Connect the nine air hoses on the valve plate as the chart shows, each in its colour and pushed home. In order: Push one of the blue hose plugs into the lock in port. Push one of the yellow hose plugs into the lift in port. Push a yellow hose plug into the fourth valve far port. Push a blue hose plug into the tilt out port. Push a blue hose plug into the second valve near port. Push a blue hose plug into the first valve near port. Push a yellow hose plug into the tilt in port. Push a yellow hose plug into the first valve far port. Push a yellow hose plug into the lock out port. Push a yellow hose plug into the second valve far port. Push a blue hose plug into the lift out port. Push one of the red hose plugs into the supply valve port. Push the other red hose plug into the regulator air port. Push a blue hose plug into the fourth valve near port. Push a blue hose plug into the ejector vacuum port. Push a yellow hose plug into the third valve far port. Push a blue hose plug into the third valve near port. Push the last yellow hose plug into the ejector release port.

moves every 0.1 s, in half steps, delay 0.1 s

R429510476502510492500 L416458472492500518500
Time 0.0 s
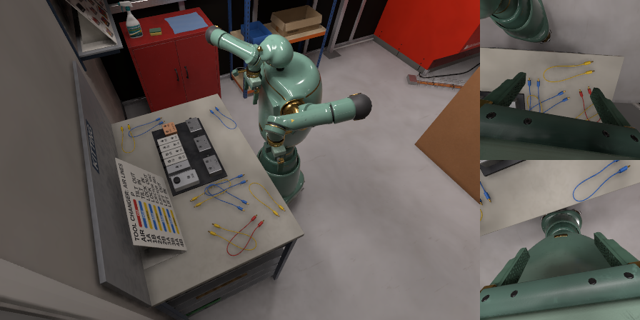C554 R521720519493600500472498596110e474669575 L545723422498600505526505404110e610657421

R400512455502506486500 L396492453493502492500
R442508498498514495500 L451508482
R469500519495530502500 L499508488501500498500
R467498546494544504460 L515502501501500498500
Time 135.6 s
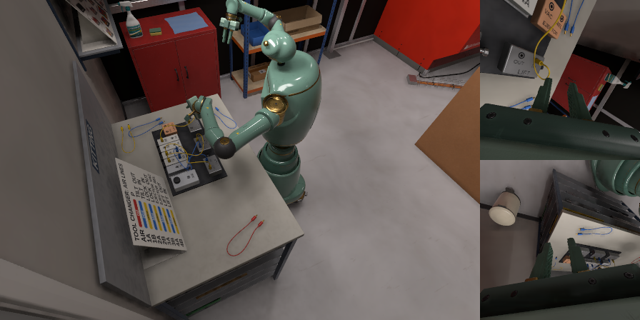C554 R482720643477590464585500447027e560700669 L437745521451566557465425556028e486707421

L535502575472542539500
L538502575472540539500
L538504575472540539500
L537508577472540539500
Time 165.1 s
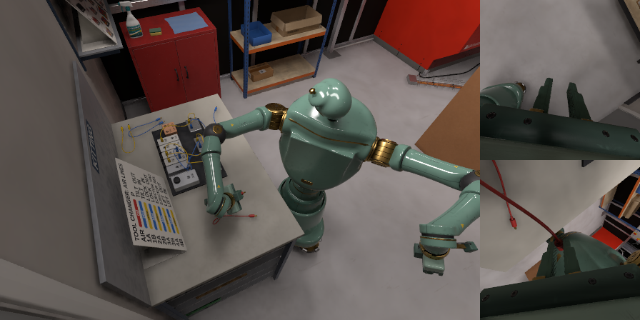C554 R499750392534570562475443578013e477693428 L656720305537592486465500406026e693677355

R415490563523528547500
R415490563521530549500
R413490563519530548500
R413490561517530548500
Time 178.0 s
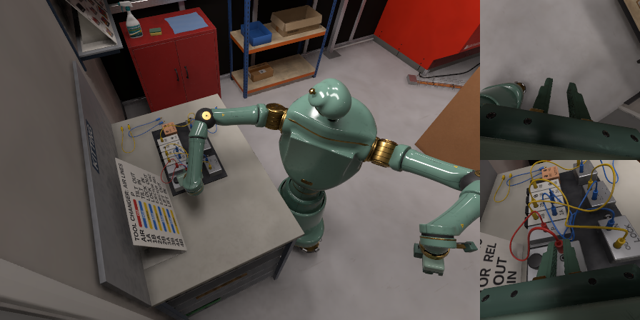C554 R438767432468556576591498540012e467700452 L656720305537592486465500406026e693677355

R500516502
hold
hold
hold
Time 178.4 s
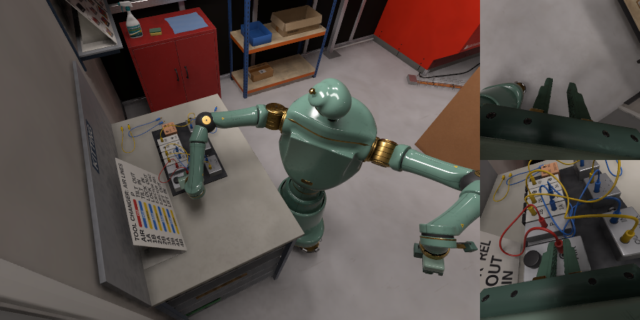C554 R437772432466555576591500540012e467703451 L656720305537592486465500406026e693677355

R498506500498500500500
R498514502496502500500
R498516502
R498512500
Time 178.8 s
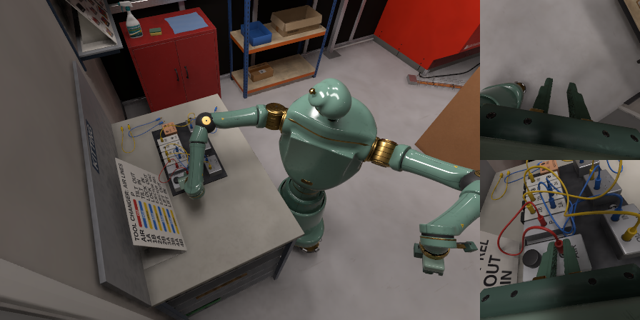C554 R437774432467557576592501540012e466704452 L656720305537592486465500406026e693677355

R500510500
R502512500
hold
R500504500
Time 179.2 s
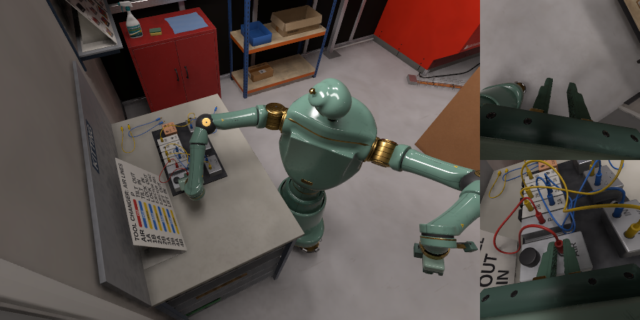C554 R437776432467556576592501540012e466706451 L656720305537592486465500406026e693677355

hold
hold
R500510500
R500518500
R500522500
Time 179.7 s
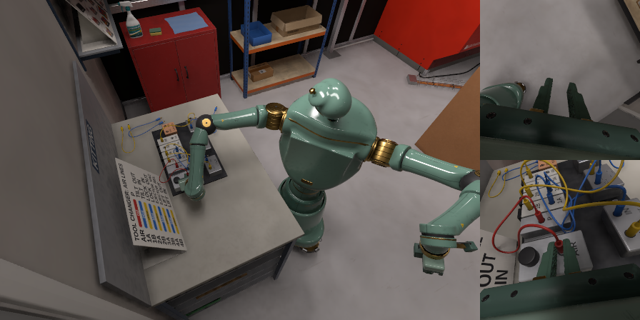C554 R437777432467556576592501540012e467707450 L656720305537592486465500406026e693677355

R500522500
R498518500
R498516502
R498510502
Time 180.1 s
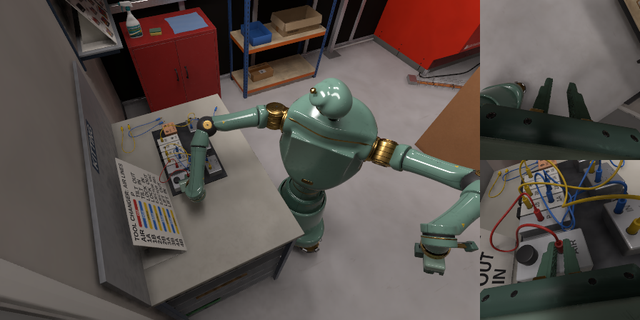C554 R437778432466555577592501540012e467708449 L656721305536592486465500406026e693677355

R498504502
hold
hold
hold
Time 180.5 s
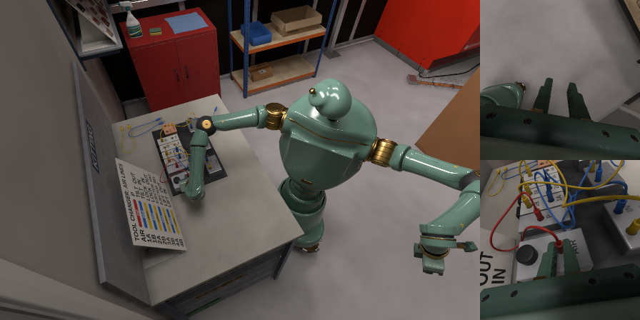C554 R437778432467556576592501540012e467707450 L656721305537592486465500406026e693677355

hold
R498500502
R498498502498498500515
R498498502498498500514
R500498502
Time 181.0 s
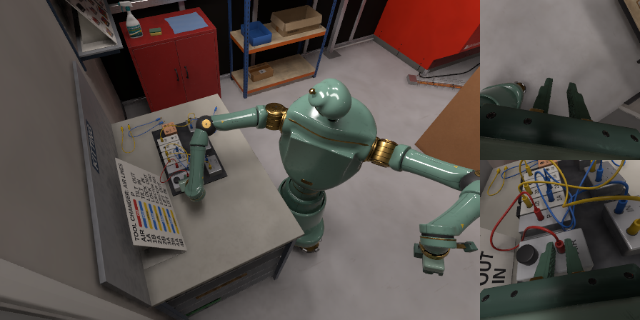C554 R437778432467557575592501540026e466707451 L656720305537592486465500406026e693677355

hold
hold
hold
R508488487
R513472471
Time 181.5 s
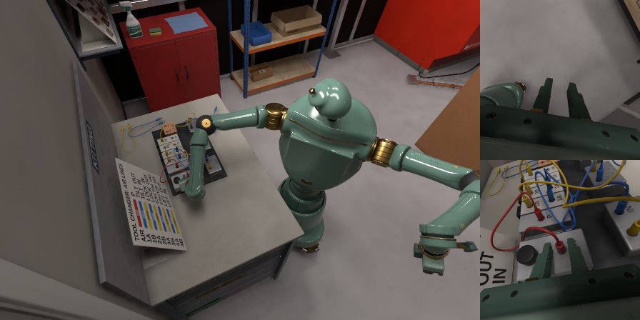C554 R437778432467557575592501540026e467706450 L656720305537592486465500406026e693677355

R521448456496500500500
R521428452489500495500
R514412467466500484500
R504404486441500473500
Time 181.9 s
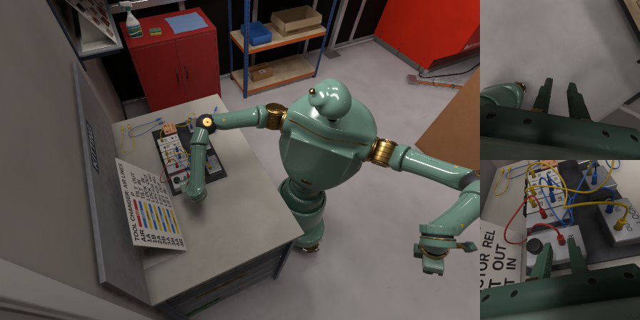C554 R441766423468562571591501541026e467697451 L656721305537592486465500406026e693677355

R498406496425500468500
R493412489421500465500
R485426470423500465500
R477442455431500468500
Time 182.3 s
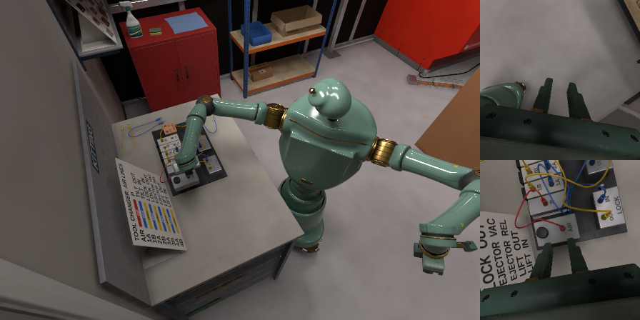C554 R441749421484592535592501540026e466696472 L656720305537592486465500406026e693677355

R477468455454500479500
R480488466477502489500
R488500479490502497500
R497500492
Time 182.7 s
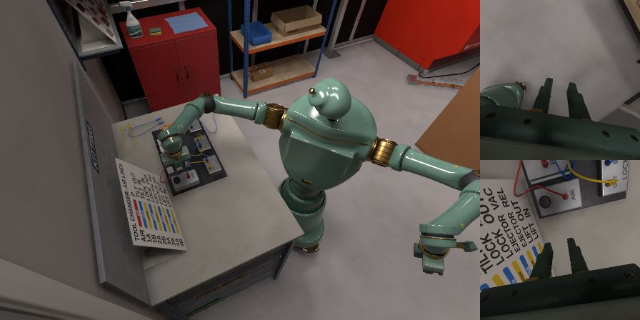C554 R436742411500600501592499539026e466698476 L656720305537592486465500406026e693677355

hold
hold
hold
B499499501
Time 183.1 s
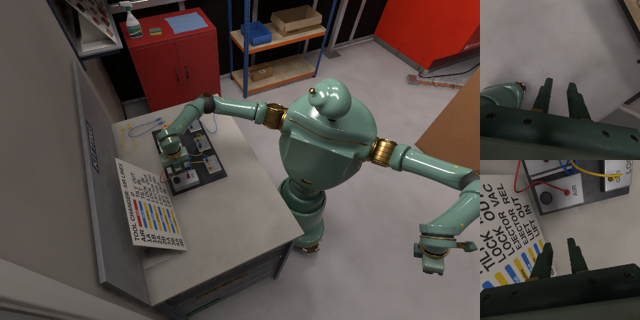C554 R436742411500600499592500539026e466698476 L656720305537592486465500406026e693677355

B497497501
B494494501
B491490501
B489487501
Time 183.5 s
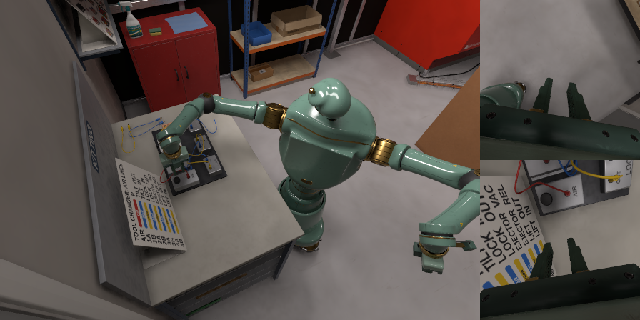C554 R436742412500600500592500539026e465698478 L656721307537592487465500406026e693677357

B486485502
B484483502
B482480503
B479478503
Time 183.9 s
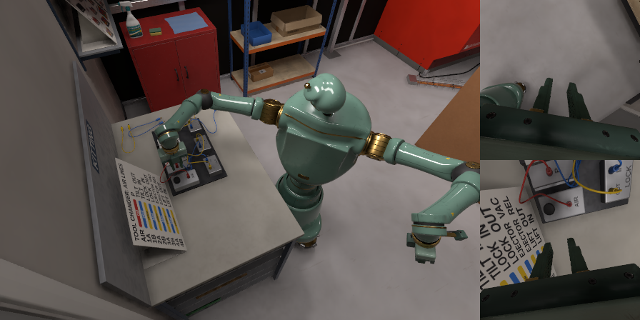C554 R433742419500600500592500540026e462698485 L653721315537592487466500406026e690677365

B477475503
B475473503
B473471504
B471469504
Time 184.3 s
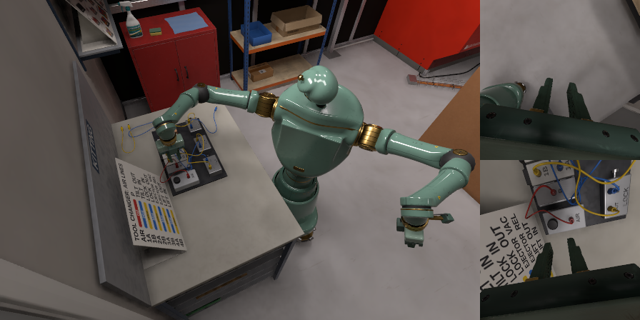C554 R428742430500600500591500541026e457698496 L650720328537592487467500406026e686677379

B469467504
B468465505
B467463505
B465462505
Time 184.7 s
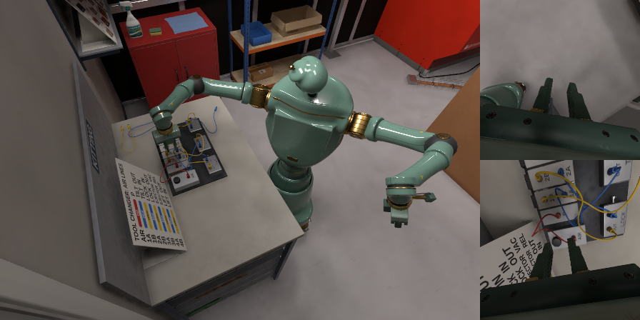C554 R421742448500600500591500542026e448698516 L644720349537592488468500405026e679677403

B464461505
B463460505
B463460505
B462459505
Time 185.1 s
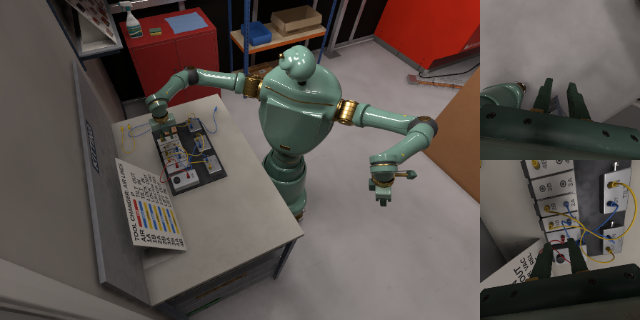C554 R413742466500600500590500543026e439698535 L637720370537592488469500405026e671677425

B461458505
B461458505
B461458506
B461458506
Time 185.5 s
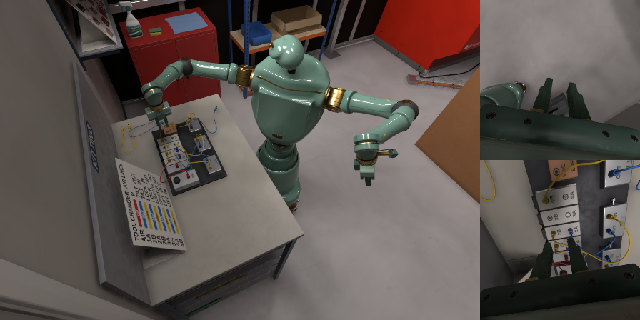C554 R404742485500600500589500545026e429698555 L630720393537592489471500404026e663677448

B462458505
B462458505
B462459505
B463461505
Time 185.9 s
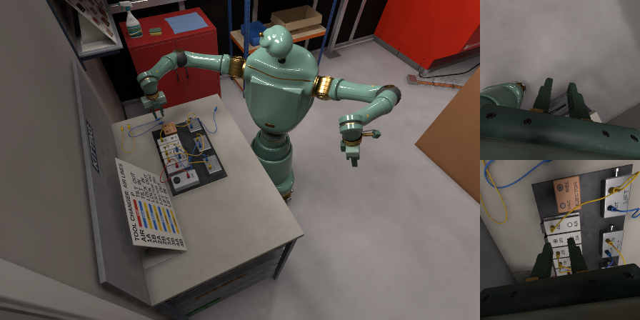C554 R396742502500600500589500546026e422698569 L623720413538592489472500404026e657677466

B465462505
B466462505
B467463505
B468465504
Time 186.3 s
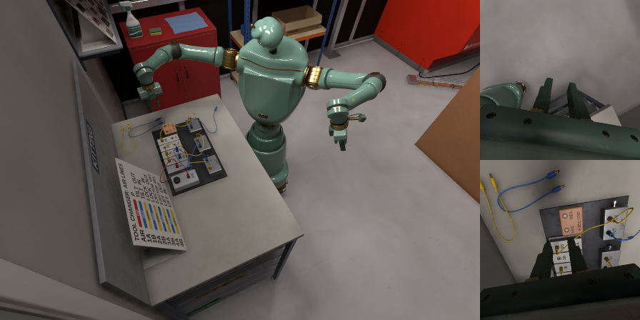C554 R387742521500600500588500547026e410698591 L615721436538592490474500404026e647677492

B470468504
B471470504
B473471504
B475473504
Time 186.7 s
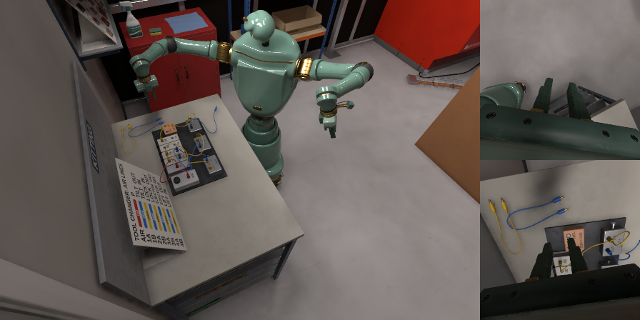C554 R380742536500600500587500548026e402698606 L609721453538592490475500403026e640677509

B478475503
B480478502
B482481502
B484483503
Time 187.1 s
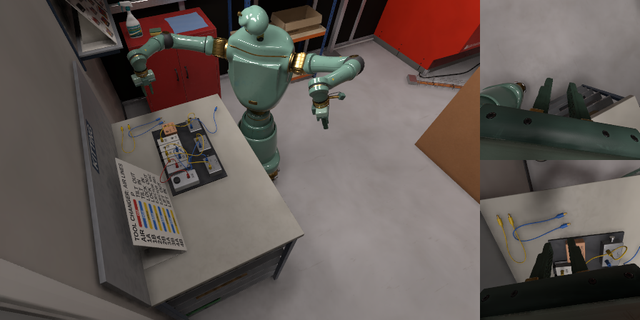C554 R374742546500600499587500549026e397698614 L604720465538592490476500403026e636677519

B486485502
B489488501
B492491501
B495494501
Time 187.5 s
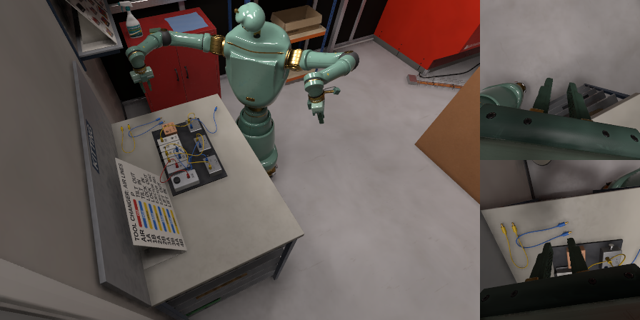C554 R371742553500600499587500550026e393698621 L601720473538592491476500403026e633677527

B497497501
hold
hold
hold
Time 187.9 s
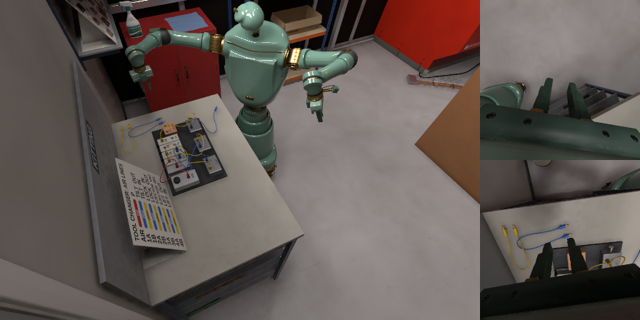C554 R370742554500600500587500550026e392698623 L601720475538592491476500403026e632677529

R514502503504490499500
R531504507507478497500
R554506508511462496500
R571508512516450493505
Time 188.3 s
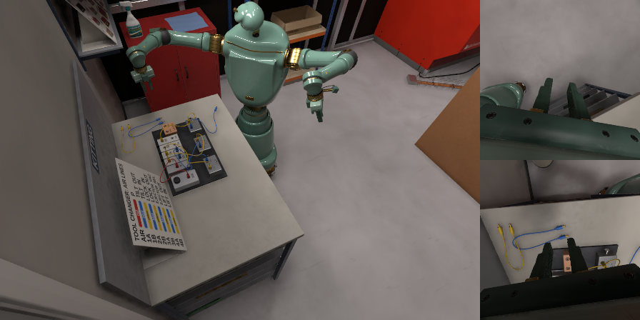C554 R373742555501600502583498556026e392698623 L601720475538592491476500403026e632677529

R581510513519442490500
R583512513519440488497
R585514516520438484500
R585516516521438482500
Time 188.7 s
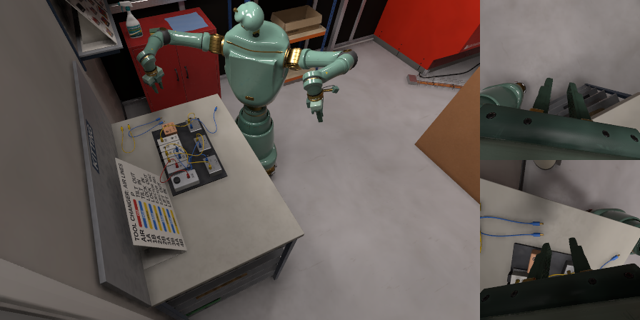C554 R391745557504598517550483585028e393696620 L601720475538592491476500403026e632677529

R585516516519440480500
R585518516518442477500
R585518516516442475500
R585518514517442473500
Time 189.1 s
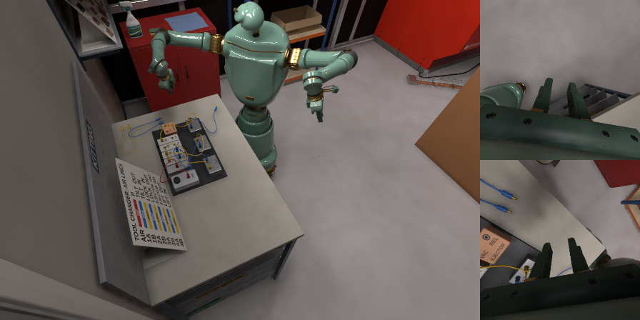C554 R406748560506595531512468594028e393695615 L601720475538592491476500403026e632677529

R585522514517444471500
R585524514516446469500
R585524514514448464500
R585526514514448464500
